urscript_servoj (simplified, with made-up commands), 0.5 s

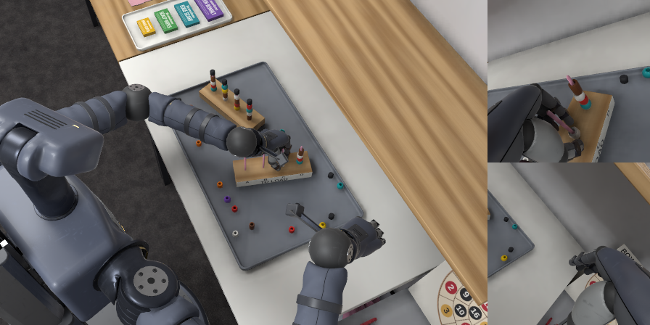R joints 70 92 -47 122 84 -78 31, 440 -401 252, 0 0 -100, 100 0 0, 96, tips 15 -12 123, 21 106 124, 4 106 125, -13 107 122, -28 104 102. L joints 66 7 -76 87 27 -85 88, 588 -79 52, 7 -18 -98, -98 -19 -3, 12, tips 16 -27 124, 15 -66 126, 7 -44 70, -10 -41 62, -22 -40 57. Torso joints 630. Camera -8 -575 1301, 35 38 -85, 73 -68 -1
right: servoj([1.2288, 1.5992, -0.8260, 2.1240, 1.4620, -1.3533, 0.5466])
right: rq_move(0)
right: set_thumb([0.015, -0.012, 0.123])
right: set_index([0.021, 0.106, 0.124])
right: set_middle([0.004, 0.106, 0.125])
right: set_ring([-0.013, 0.107, 0.122])
right: set_little([-0.028, 0.104, 0.102])
left: servoj([1.1468, 0.1170, -1.3289, 1.5124, 0.4678, -1.4884, 1.5371])
left: rq_move(222)
left: set_thumb([0.016, -0.027, 0.124])
left: set_index([0.015, -0.066, 0.126])
left: set_middle([0.007, -0.044, 0.070])
left: set_ring([-0.010, -0.041, 0.062])
left: set_little([-0.022, -0.040, 0.057])
set_torso([0.630])

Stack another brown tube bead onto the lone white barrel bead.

left: servoj([1.2069, 0.1085, -1.2691, 1.5470, 0.5214, -1.5726, 1.5043])
left: rq_move(221)
left: set_thumb([0.015, -0.027, 0.124])
left: set_index([0.015, -0.067, 0.126])
left: set_middle([0.006, -0.044, 0.074])
left: set_ring([-0.010, -0.041, 0.065])
left: set_little([-0.022, -0.039, 0.060])
